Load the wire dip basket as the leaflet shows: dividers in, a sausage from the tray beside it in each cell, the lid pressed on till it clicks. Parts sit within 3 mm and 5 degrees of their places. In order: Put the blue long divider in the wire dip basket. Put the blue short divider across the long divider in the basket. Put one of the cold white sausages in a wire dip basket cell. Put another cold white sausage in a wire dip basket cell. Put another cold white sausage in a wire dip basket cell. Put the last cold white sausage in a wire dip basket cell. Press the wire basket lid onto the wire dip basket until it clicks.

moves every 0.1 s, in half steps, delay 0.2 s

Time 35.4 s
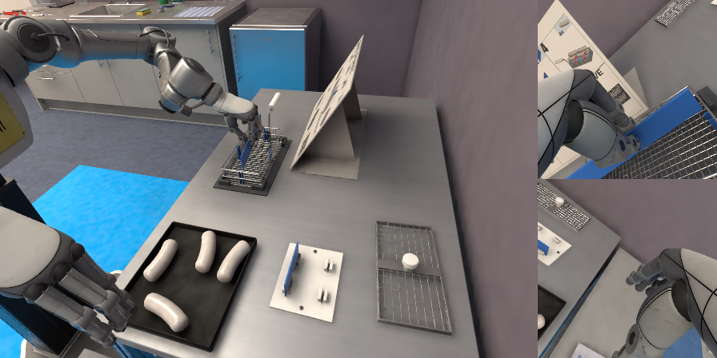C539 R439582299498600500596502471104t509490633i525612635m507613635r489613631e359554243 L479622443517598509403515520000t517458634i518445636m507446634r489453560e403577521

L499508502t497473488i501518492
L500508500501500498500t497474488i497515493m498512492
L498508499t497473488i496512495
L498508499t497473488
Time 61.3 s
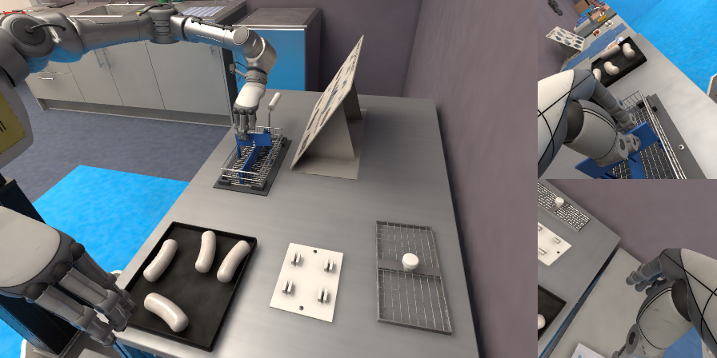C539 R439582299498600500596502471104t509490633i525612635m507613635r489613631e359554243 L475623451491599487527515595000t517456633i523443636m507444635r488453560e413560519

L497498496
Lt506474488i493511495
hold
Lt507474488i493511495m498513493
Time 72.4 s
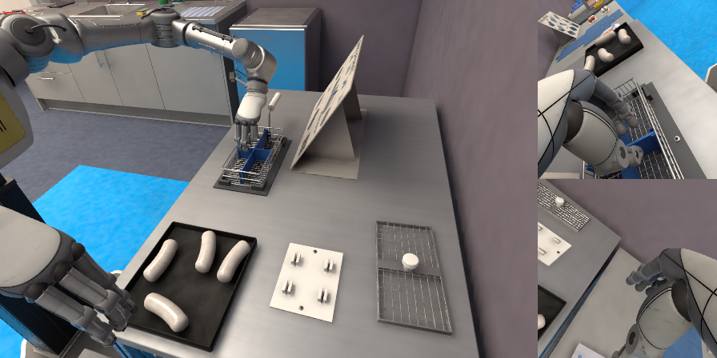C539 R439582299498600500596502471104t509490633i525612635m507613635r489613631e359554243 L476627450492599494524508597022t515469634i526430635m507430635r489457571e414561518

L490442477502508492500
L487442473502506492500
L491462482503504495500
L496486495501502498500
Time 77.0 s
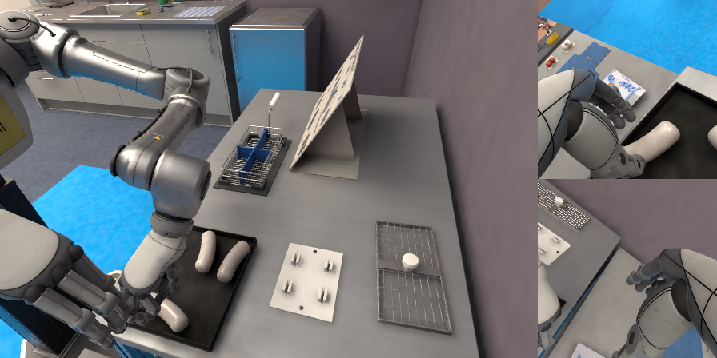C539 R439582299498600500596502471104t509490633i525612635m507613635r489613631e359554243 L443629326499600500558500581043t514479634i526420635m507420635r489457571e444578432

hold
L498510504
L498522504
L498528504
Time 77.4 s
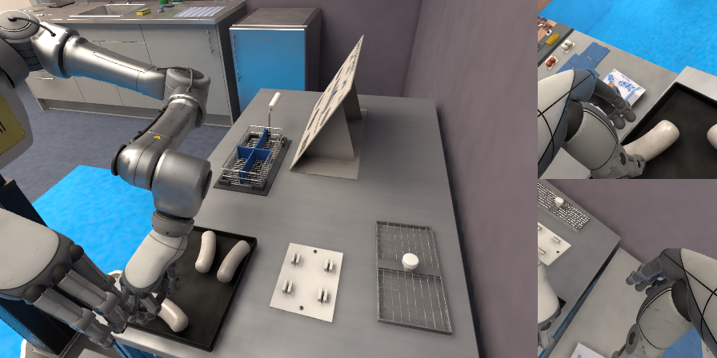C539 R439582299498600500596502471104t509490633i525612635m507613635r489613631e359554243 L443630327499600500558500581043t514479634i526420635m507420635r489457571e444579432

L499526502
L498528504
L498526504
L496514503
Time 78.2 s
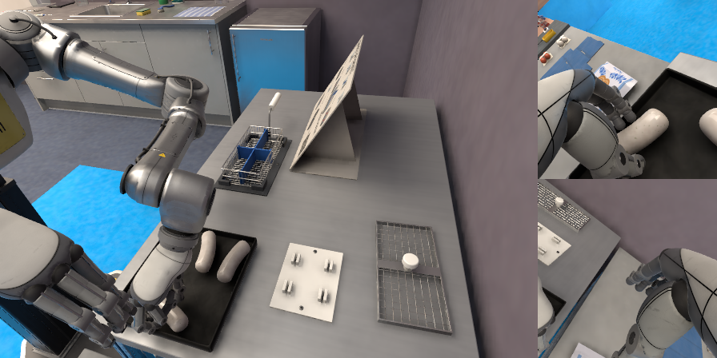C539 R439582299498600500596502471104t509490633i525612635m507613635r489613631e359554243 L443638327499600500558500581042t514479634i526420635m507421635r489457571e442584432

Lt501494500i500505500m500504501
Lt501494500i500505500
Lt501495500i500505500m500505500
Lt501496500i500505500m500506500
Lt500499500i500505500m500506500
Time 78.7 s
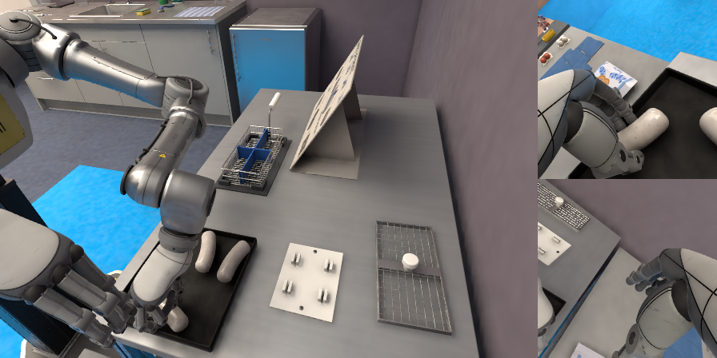C539 R439582299498600500596502471104t509490633i525612635m507613635r489613631e359554243 L443639327499600500558500581032t515473634i526425636m507425636r489457571e442584432

Lt500498499i500501499m500501499
Lt501493498i499502499m500502498r500500499
Lt501487497i499503499m500503498r500500497
Lt501487497i499505499m500505498
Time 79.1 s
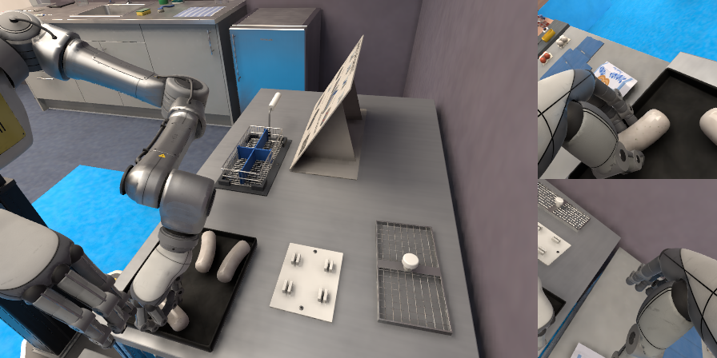C539 R439582299498600500596502471104t509490633i525612635m507613635r489613631e359554243 L443639327499600500558500581029t515472634i525427635m507427635r489457571e442584432

Lt501489498r500500497
Lt501489498i500506499r500500497
Lt501490498r500500497
Lt501489498r500500497
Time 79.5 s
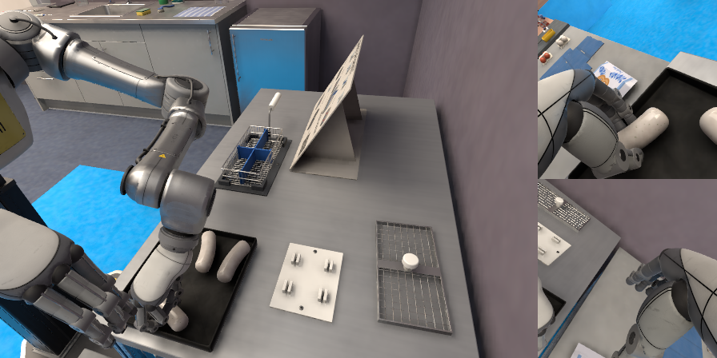C539 R439582299498600500596502471104t509490633i525612635m507613635r489613631e359554243 L443639327499600500558500581028t515471634i525427635m507427635r489457567e442584432

Lt501489497r500499497
L498496504t501489497r500499497
L498492504t501489497r500499497
L499486502t501489497
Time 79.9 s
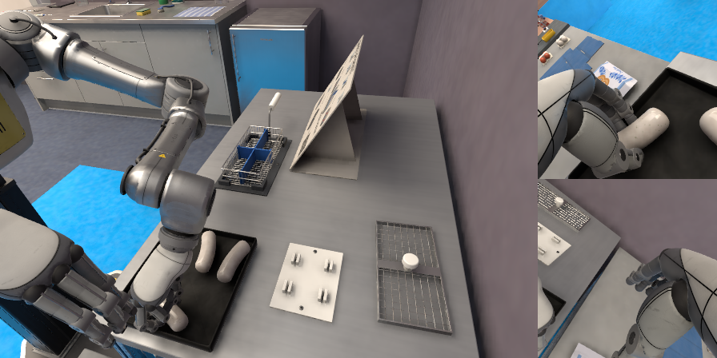C539 R439582299498600500596502471104t509490633i525612635m507613635r489613631e359554243 L443638327499600500558500581028t515471634i526427636m507427635r489456563e442584432

L499482502t501489498r500499498
L499478502t501490498
L498472504t501490498r500498499
L498468504t501489497
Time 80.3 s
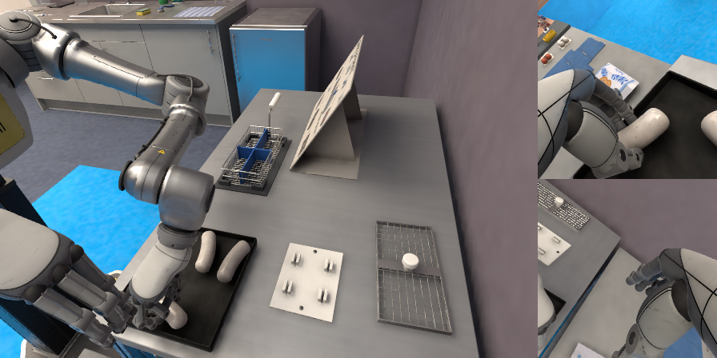C539 R439582299498600500596502471104t509490633i525612635m507613635r489613631e359554243 L443635327499600500558500581028t515471634i526427636m507427635r489455561e443582432

L499464506t501489497
L501464507t501489497
L499476506t501489498
Lt501489498
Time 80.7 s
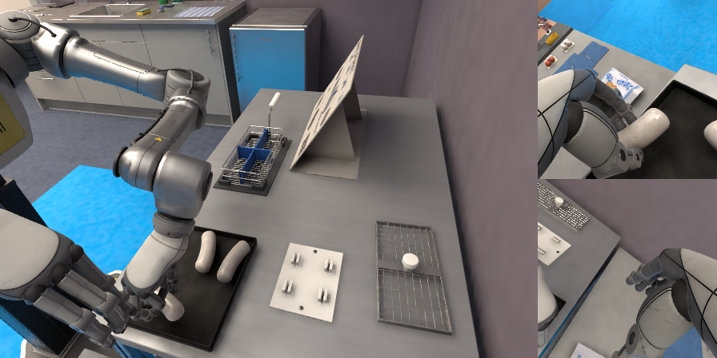C539 R439582299498600500596502471104t509490633i525612635m507613635r489613631e359554243 L444628328499600500558500581028t515471634i526427636m507427635r489453560e444579433

Lt501489498
L499498502t501489497
L501494507500498500500t501489497
L507480531500486500500t501489497
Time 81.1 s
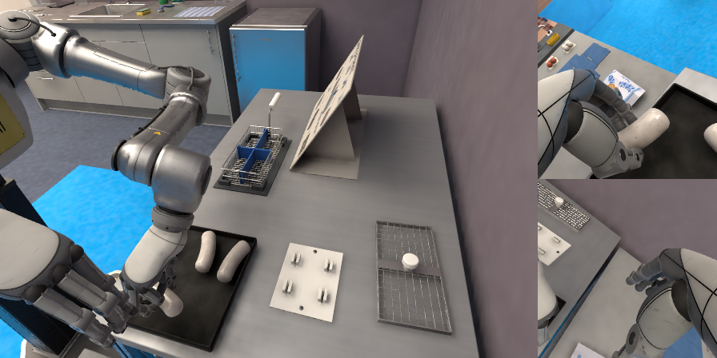C539 R439582299498600500596502471104t509490633i525612635m507613635r489613631e359554243 L444627328499600500558500581028t515471634i526427636m507427635r489453560e445578433

L516466556500472500500t501489498
L522458570500466500500t501489498e508482581
L522460570500466500500t501489498e503480581
L521470569500468500500t501489497
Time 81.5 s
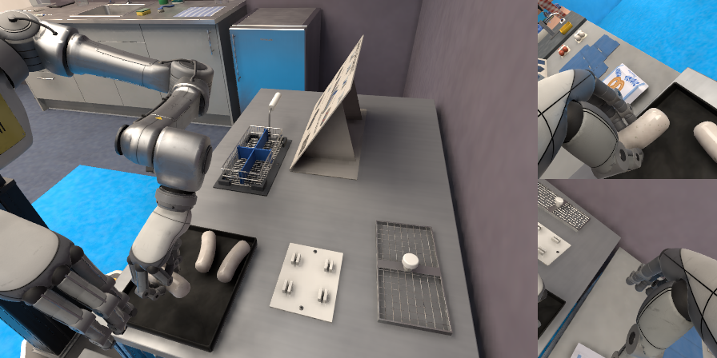C539 R439582299498600500596502471104t509490633i525612635m507613635r489613631e359554243 L448620340499600500540500592028t515471634i526427636m507427635r489453560e446576446

L519480568500468500500t501489497
L521488572500466500500t501489497
L528492577500466500500t501489498
L530496585502466501500t501489498
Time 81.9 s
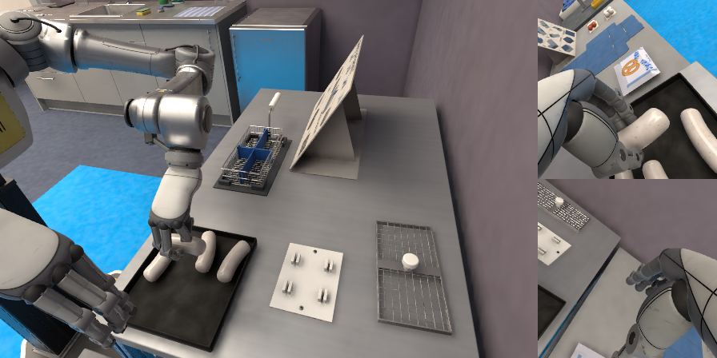C539 R439582299498600500596502471104t509490633i525612635m507613635r489613631e358554243 L453616355500600500515500599028t515471634i526427636m507427635r489453560e444574464

L533498589502466501500t501490498
L531500593500468500500t501489497
L530500594500468500500t501489497
L529500592500466500500t501489497
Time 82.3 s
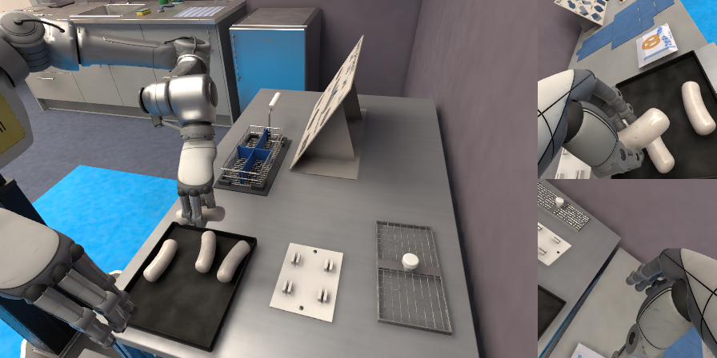C539 R439582299498600500596502471104t509490633i525612635m507613635r489613631e358554243 L459616373499600500492500600028t515471634i526427636m507427635r489453560e438574483

L529502592500466500500t501489498
L528500593502466501500t501489498
L529498596502466501500t501489498
L530498599501468498500t501489497
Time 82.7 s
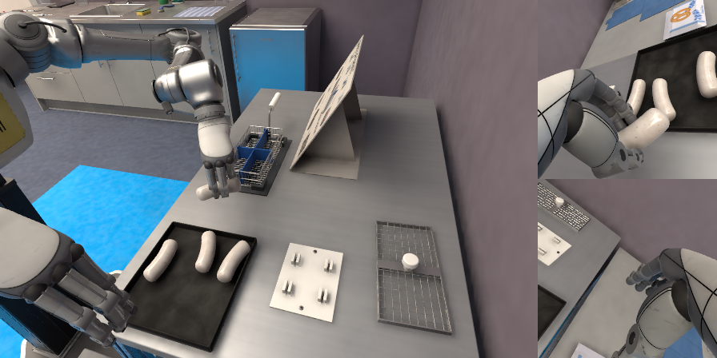C539 R439582299498600500596502471104t509490633i525612635m507613635r489613631e359554243 L466616394499600499466500594028t515471634i526427636m507427635r489453560e428571500

L530498599501468498500
L532496595502466501500
L533494589502466501500
L534494583501466498500
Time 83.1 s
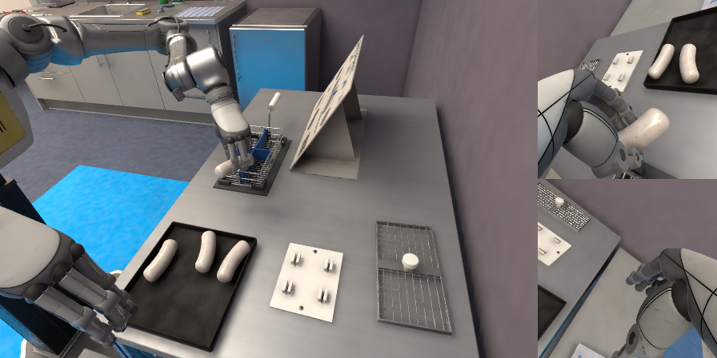C539 R439582299498600500596502471104t509490633i525612635m507613635r489613631e359554243 L473616415499600499444500583028t515471634i526427636m507427635r489453560e417566514

L531496579501466498500
L528500580502466501500e470478527
L528500577502466501500e476478521
L527498570501466498500e477488518
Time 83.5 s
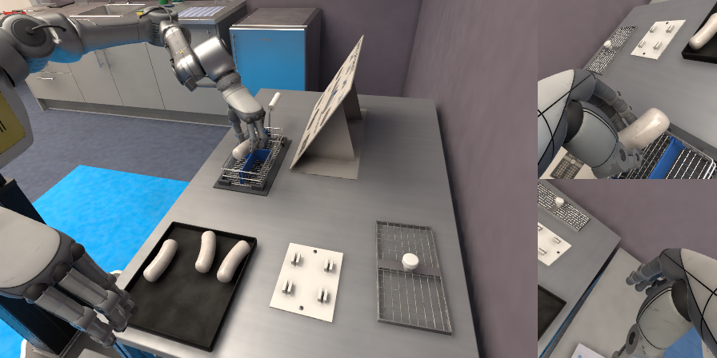C539 R439582299498600500596502471104t509490633i525612635m507613635r489613631e359554243 L482616436499600499422500563028t515471634i526427636m507427635r489453560e409560522

L522500566501466498500e482490513
L520500562502468501500e486492511
L518500557502470501500
L516506551501478498500
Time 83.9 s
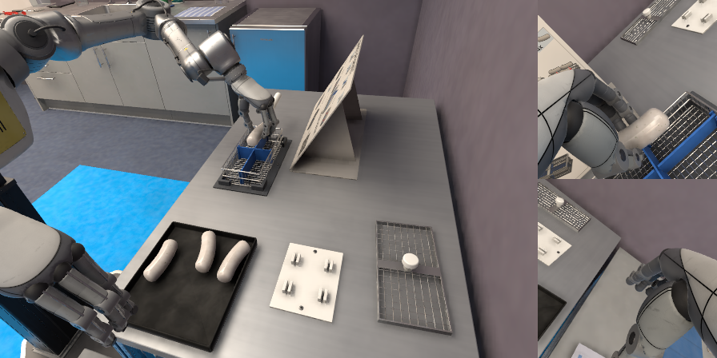C539 R439582299498600500596502471104t509490633i525612635m507613635r489613631e359554243 L486616449499600499410500544028t515471634i526427636m507427635r489453560e404557526

L517512545501488498500
L514520539501492498500
L510520532501492498500
L504512518
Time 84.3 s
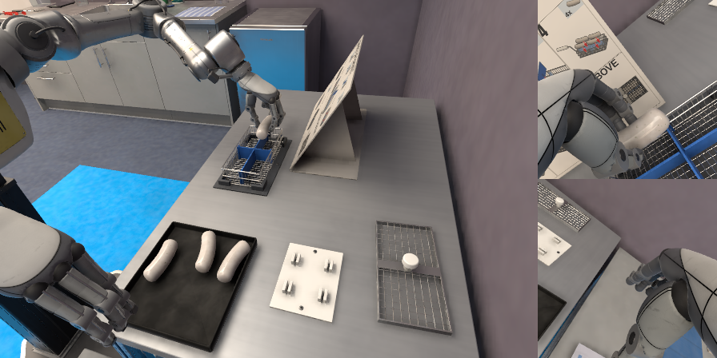C539 R439582299498600500596502471104t509490633i525612635m507613635r489613631e359554243 L491620460500600499405500531028t515471634i526427636m507427635r489453560e401556527

L500502504
hold
hold
hold
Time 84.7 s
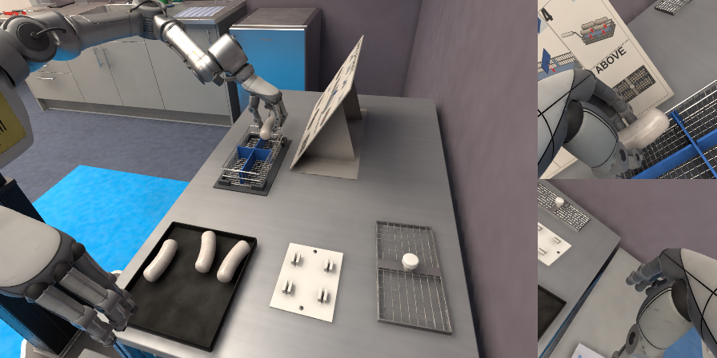C539 R439582299498600500596502471104t509490633i525612635m507613635r489613631e359554243 L491621462500600499405500530028t515471634i526427636m507427635r489453560e401557528

hold
hold
L497496496
hold
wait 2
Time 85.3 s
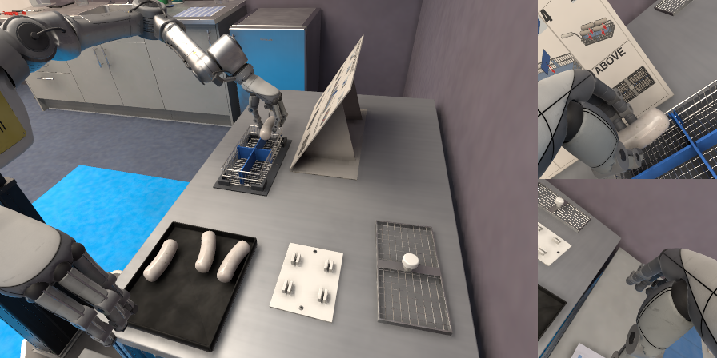C539 R439582299498600500596502471104t509490633i525612635m507613635r489613631e359554243 L491621461500600499405500530028t515471634i526427636m507427635r489453560e401557528

L495508502
L494516503
L494518503
L495516502
L497512501
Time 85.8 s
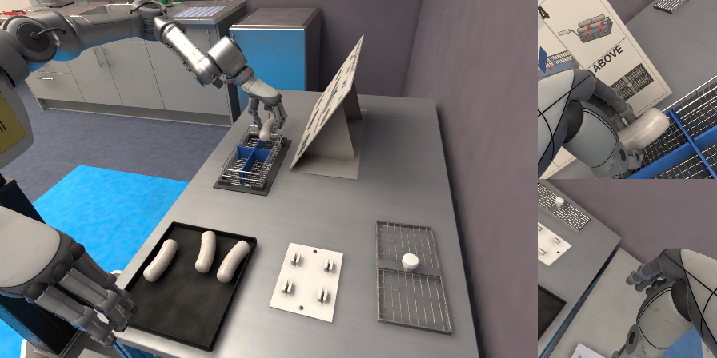C539 R439582299498600500596502471104t509490633i525612635m507613635r489613631e359554243 L491624462500600499405500530028t515471634i526427636m507427635r489453560e400559528

L497510501
L498510499
L496512498
L496510498
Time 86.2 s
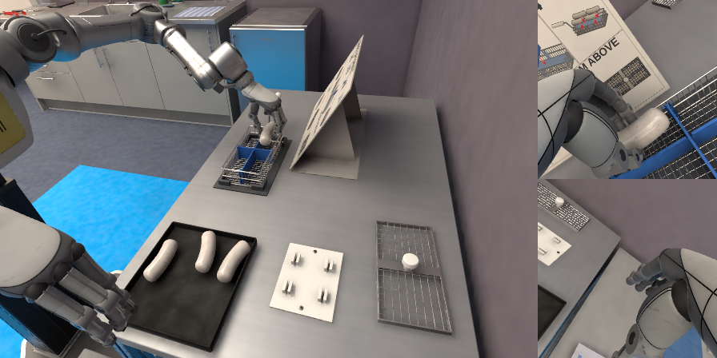C539 R439582299498600500596502471104t509490633i525612635m507613635r489613631e359554243 L491627462500600499405500530028t515471634i526427636m507427635r489453560e400561527

L498506499
L497502501
hold
hold
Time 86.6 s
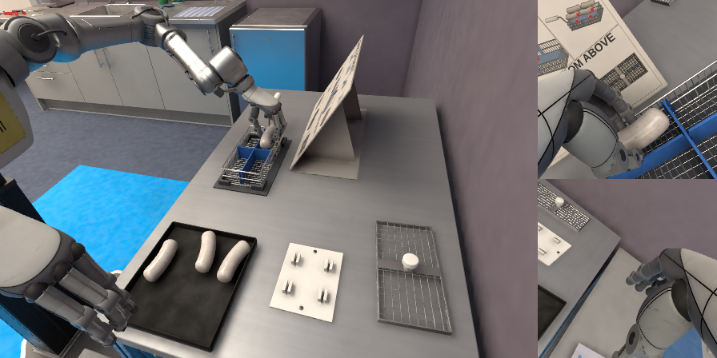C539 R439582299498600500596502471104t509490633i525612635m507613635r489613631e359554243 L491629462500600499405500530028t515471634i526427636m507427635r489453560e400562527

hold
Lt500495499i499503499m500502500
Lt500499500i500500501m500500501
Lt500501500i500499500m500499500
L498500499
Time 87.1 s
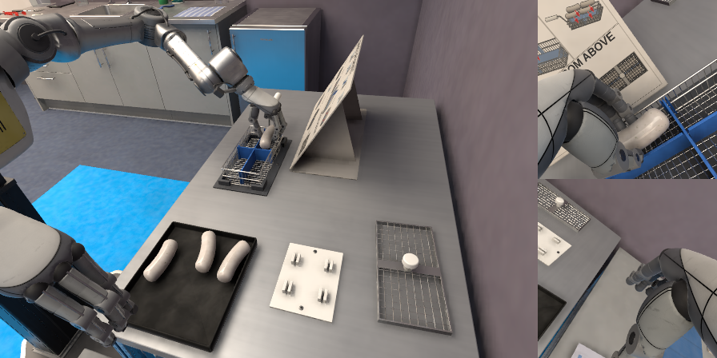C539 R439582299498600500596502471104t509490633i525612635m507613635r489613631e359554243 L491629462500600499405500530029t515472634i526427636m507427635r489453560e400562527

Lt500500499i500499499m500498499
Lt500500499i500498500m500497500
L498498499t500502500i500496500m500495500
Li500495500m500495501
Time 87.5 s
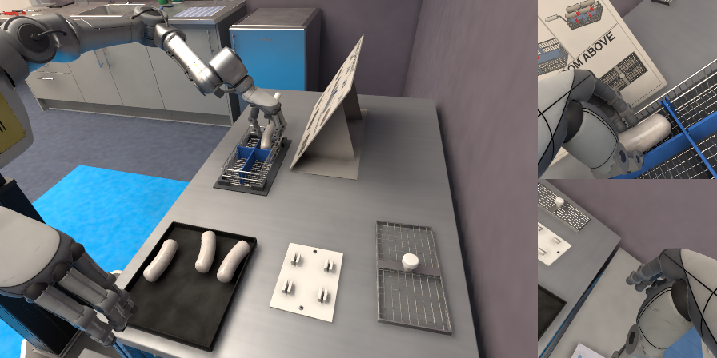C539 R439582299498600500596502471104t509490633i525612635m507613635r489613631e359554243 L491630462500600499405500530030t515473634i526426635m507427634r489453560e400563527

Lm500495501
Li501496500m500496501
Lm500496501
Li501497501
Lm500496501
L498490499t499504500i500492501m500491501r500501503
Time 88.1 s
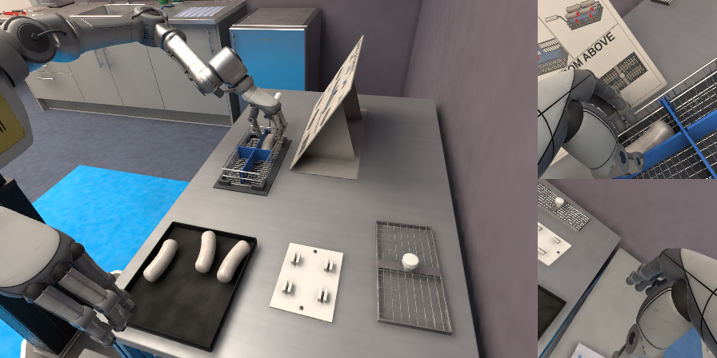C539 R439582299498600500596502471104t509490633i525612635m507613635r489613631e359554243 L490629462500600499405500530036t514476634i526423635m507423634r489453560e400563527

L499474497i500491500m500490501r500501505
L498464495m500493501r500501506
L497464494500498500500i500499500m500501500r500501506
L490466479i500503500m500504500r500501505
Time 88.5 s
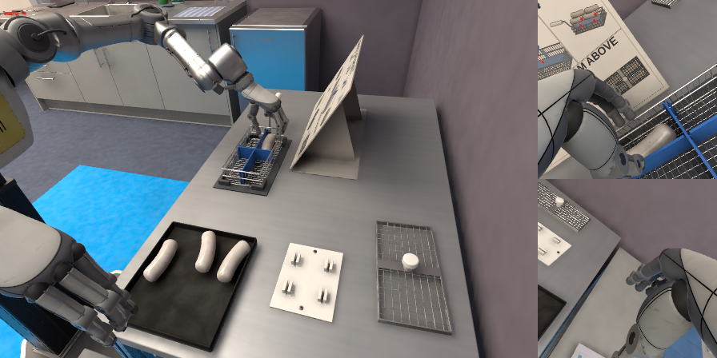C539 R439582299498600500596502471104t509490633i525612635m507613635r489613631e359554243 L491624461500600499405500530049t514479634i526415635m507414636r489454566e400560528

L484470458500496500500i499504500r500502504
L478476434502494501500m500502500r500501503
L472482418502494501500m500501500
L469488412500494500500i500501500r500500501
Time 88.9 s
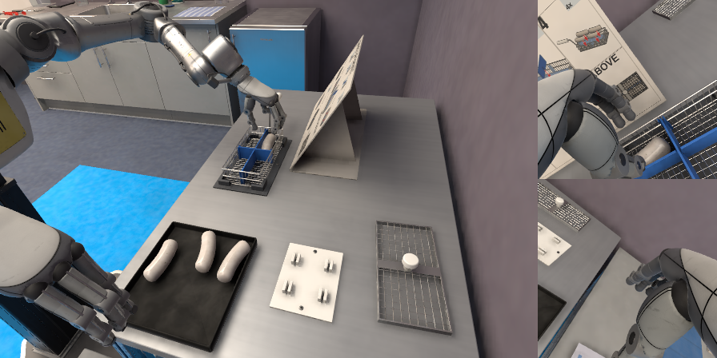C539 R439582299498600500596502471104t509490633i525612635m507613635r489613631e359554243 L488619453500600499404500527046t514480634i525418635m507418636r489456570e404561526

L468494414500494500500e543542459
L465498415500492500500
L463500411500492500500
L462500404500492500500
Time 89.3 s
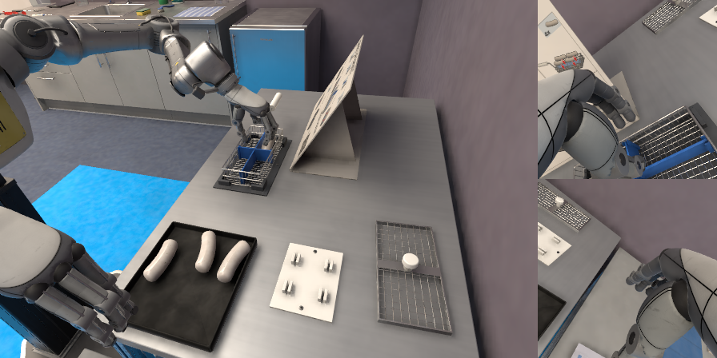C539 R439582299498600500596502471104t509490633i525612635m507613635r489613631e359554243 L481618434500600500402500522045t514480634i525419635m507419636r489456571e412570517

L463498398500492500500
L462498395500492500500
L460498394500492500500e558542401
L461498397500492500500
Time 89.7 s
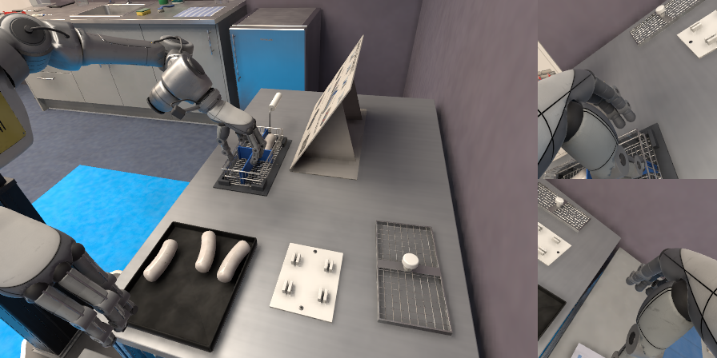C539 R439582299498600500596502471104t509490633i525612635m507613635r489613631e359554243 L472618409500600499401500514045t514480634i525419635m507419636r489456571e424583500

L463502402501492503500
L465504406501492503500
L467502411500492500500
L471502417500492500500e522518405
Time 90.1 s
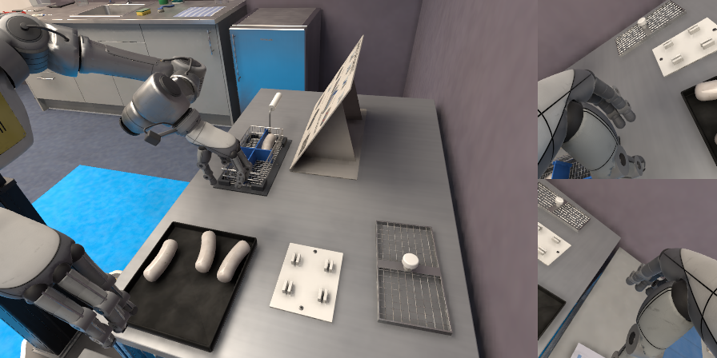C539 R439582299498600500596502471104t509490633i525612635m507613635r489613631e359554243 L464619387499600499400499508045t514480634i525419635m507419636r489456571e433591477

L477504427500492500500e519504415
L480504438500492500500e521488432
L482504448498494499500e522476444
L484514453498496499500e520472456
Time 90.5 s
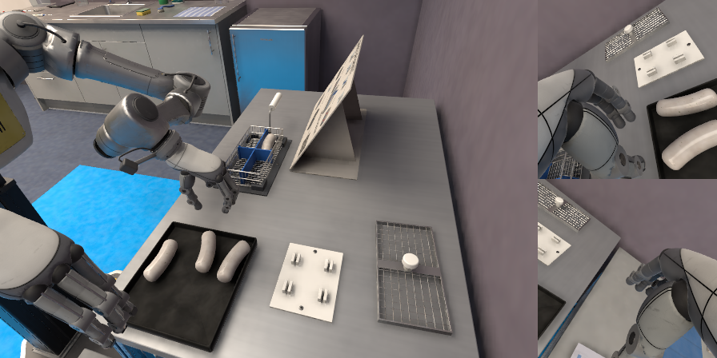C539 R439582299498600500596502471104t509490633i525612635m507613635r489613631e359554243 L459620371500600500400500501045t514480634i525419635m507419636r489456571e438592458

L485528459e509488460
L486538466e498510470
L487544473e490520475
L492542485
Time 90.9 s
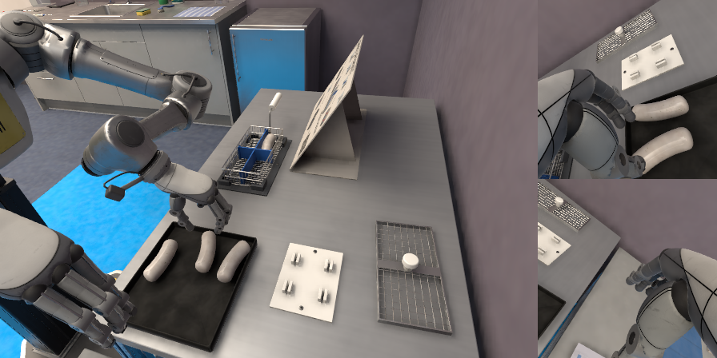C539 R439582299498600500596502471104t509490633i525612635m507613635r489613631e359554243 L457626363500600500400500500045t514480634i525419635m507419636r489456571e440590450

L497534496
L500528504
L500526504
L501524503
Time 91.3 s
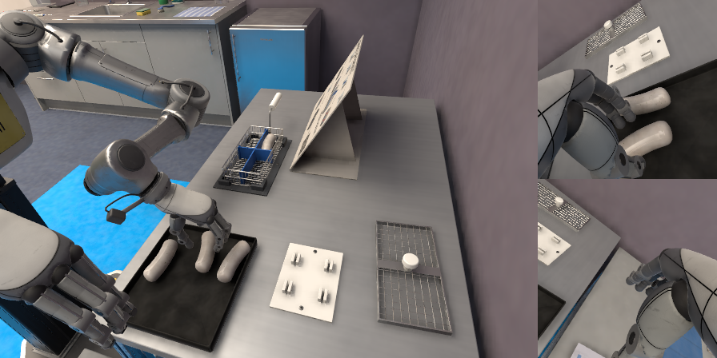C539 R439582299498600500596502471104t509490633i525612635m507613635r489613631e359554243 L456634361500600499400500500045t514480634i525419635m507419636r489456571e438594448

L499520502
L499512502
L499504502
hold
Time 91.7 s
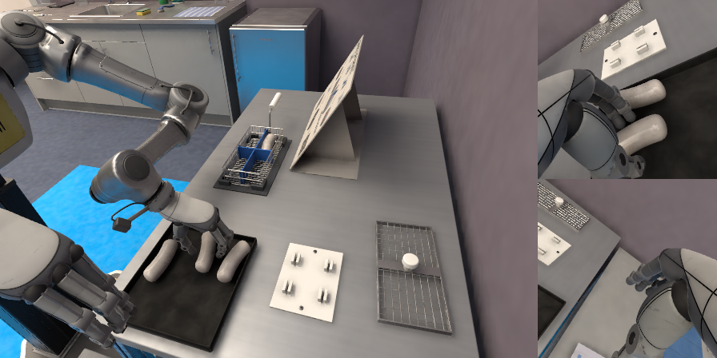C539 R439582299498600500596502471104t509490633i525612635m507613635r489613631e359554243 L456639361500600499400500500045t514480634i525419635m507419636r489456571e437596449

hold
hold
hold
L500498504
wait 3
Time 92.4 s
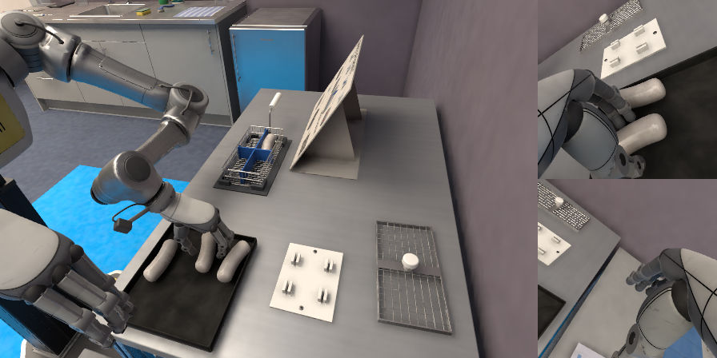C539 R439582299498600500596502471104t509490633i525612635m507613635r489613631e359554243 L456639361500600499400500500045t514480634i525419635m507419636r489456571e437596449

Lt501497500i500503500m500504500
Lt501495500i500505500m500505500
Li500505500m500506500
Lt501496500i500505500m500506500
Lt501496500i500505500m500506500
Li500505500m500506500
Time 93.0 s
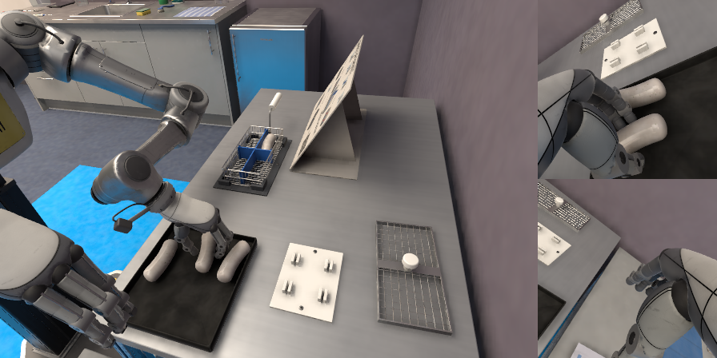C539 R439582299498600500596502471104t509490633i525612635m507613635r489613631e359554243 L456639361500600499400500500035t514475634i525424635m507424636r489456571e437596449

Lt501496500i500505500m500506500
Lt500501500i500505500m500501499
L498500504t500499500i500501500m500502499
Lt501494499i500502499m500504498r500500499
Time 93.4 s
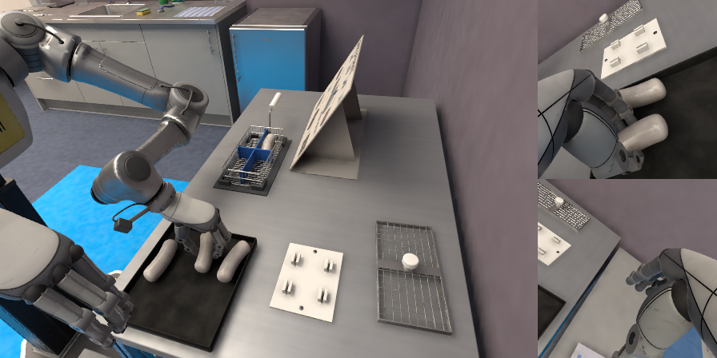C539 R439582299498600500596502471104t509490633i525612635m507613635r489613631e359554243 L456639361500600499400500500028t515474634i526430636m507429636r489456571e437596449

Lt501489498i500503499m500506499r500500497
Lt501486497i499505498m499506498
L499498502t501487497r500500497
Lt501487497i499505499m499507498r500500497
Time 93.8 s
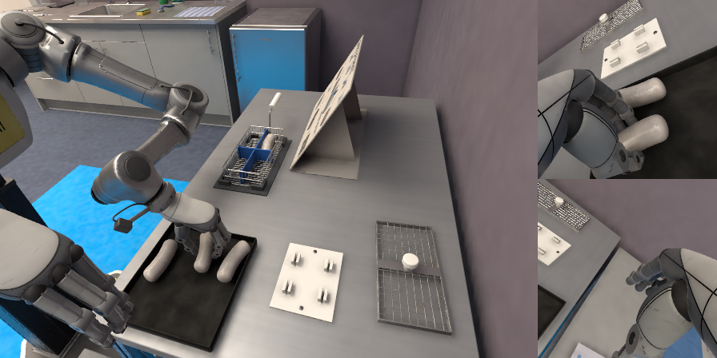C539 R439582299498600500596502471104t509490633i525612635m507613635r489613631e359554243 L456639361500600499400500500027t515473634i526430635m507430636r489456569e437596449

Lt501487497r500500497
Lt501488497r500500497
Lt501488497i499506498r500499497
L498494504t501488497r500499497
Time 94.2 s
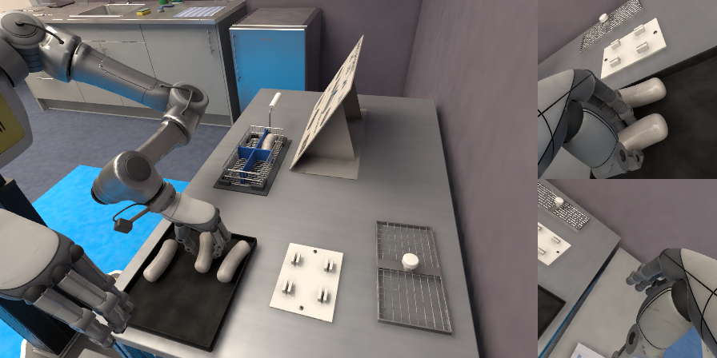C539 R439582299498600500596502471104t509490633i525612635m507613635r489613631e359554243 L456639361500600499400500500026t515472634i525430636m506430636r489456566e437596449

L498486504t501488497r500499497
L498474504t501488498r500499497e510484498
L500466504t501488498
L502460505t501488498i500505499r500499499
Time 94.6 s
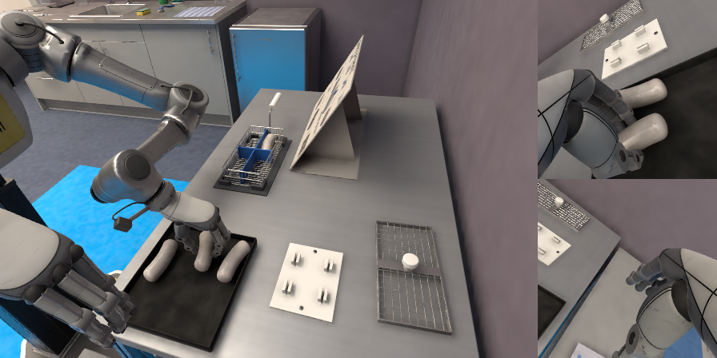C539 R439582299498600500596502471104t509490633i525612635m507613635r489613631e359554243 L456636361500600499400500500026t515473634i525430635m506430636r489455562e438595449

L501452507t501487497r500499499
L500450513t501487497
L502454521502502501500t500487497
L508460538502506501500t500488497
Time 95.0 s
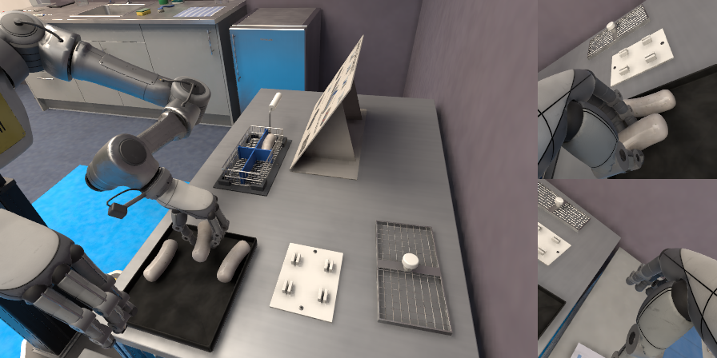C539 R439582299498600500596502471104t509490633i525612635m507613635r489613631e359554243 L457627363500600499400500500026t515473634i526430635m506430636r489454560e440591450

L510462559499508502500t500488497e505470564
L511468582499508502500t500487497e500468588
L515470598501506503500t500487497e491470601
L516478600501506503500t500488497e480472604
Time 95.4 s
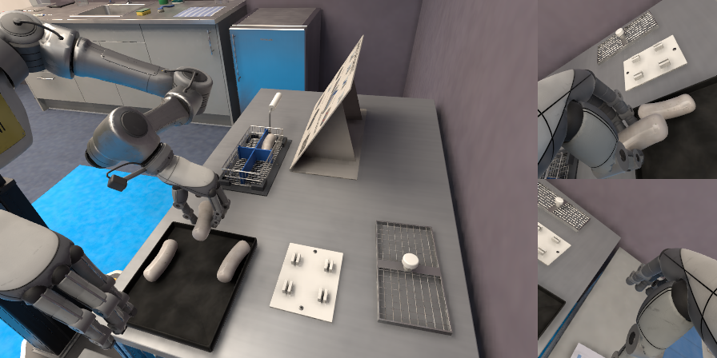C539 R439582299498600500596502471104t509490633i525612635m507613635r489613631e359554243 L459619372499600499400499505026t515473634i526430635m506430636r489454560e440585463

L519490598501508503500t500488497e470472606
L520496596501508503500t500488497e465470603
L520494596500508500500t500488497e459464601
L518492600502508501500t500488497e452456601
